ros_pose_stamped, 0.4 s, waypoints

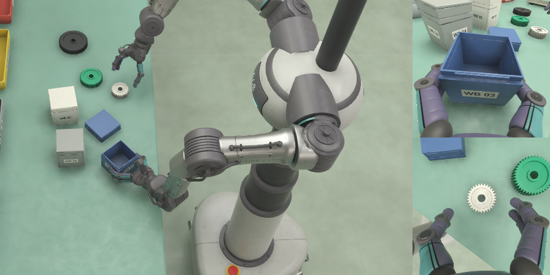R 407 -218 60, 38 32 -87, 65 -76 0, 64, tips 0 -38 96, 8 37 97, -8 37 97. L 421 40 32, 63 -71 -31, -75 -66 0, 60, tips 0 36 96, 8 -35 97, -8 -36 97. Camera 460 884 1415, -15 -55 -82, -99 10 12
right_pose: {position: {x: 0.4074, y: -0.2176, z: 0.0596}, orientation: {x: -0.907, y: -0.333, z: -0.242, w: 0.090}}
right_gripper: {position: 0.0638}
right_thumb: {thumb_x: 0.0000, thumb_y: -0.0380, thumb_z: 0.0961}
right_index: {index_x: 0.0076, index_y: 0.0372, index_z: 0.0970}
right_middle: {middle_x: -0.0076, middle_y: 0.0369, middle_z: 0.0966}
left_pose: {position: {x: 0.4213, y: 0.0399, z: 0.0318}, orientation: {x: 0.736, y: -0.334, z: 0.537, w: 0.241}}
left_gripper: {position: 0.0598}
left_thumb: {thumb_x: 0.0000, thumb_y: 0.0356, thumb_z: 0.0959}
left_index: {index_x: 0.0076, index_y: -0.0355, index_z: 0.0969}
left_middle: {middle_x: -0.0076, middle_y: -0.0355, middle_z: 0.0969}

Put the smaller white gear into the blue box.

right_pose: {position: {x: 0.4154, y: -0.2117, z: 0.0143}, orientation: {x: -0.907, y: -0.333, z: -0.242, w: 0.089}}
right_gripper: {position: 0.0640}
right_thumb: {thumb_x: 0.0000, thumb_y: -0.0382, thumb_z: 0.0961}
right_index: {index_x: 0.0076, index_y: 0.0375, index_z: 0.0969}
right_middle: {middle_x: -0.0076, middle_y: 0.0372, middle_z: 0.0966}
left_pose: {position: {x: 0.4213, y: 0.0400, z: 0.0310}, orientation: {x: 0.737, y: -0.334, z: 0.536, w: 0.242}}
left_gripper: {position: 0.0452}
left_thumb: {thumb_x: 0.0000, thumb_y: -0.0015, thumb_z: 0.0859}
left_index: {index_x: 0.0076, index_y: -0.0025, index_z: 0.0899}
left_middle: {middle_x: -0.0076, middle_y: -0.0025, middle_z: 0.0899}
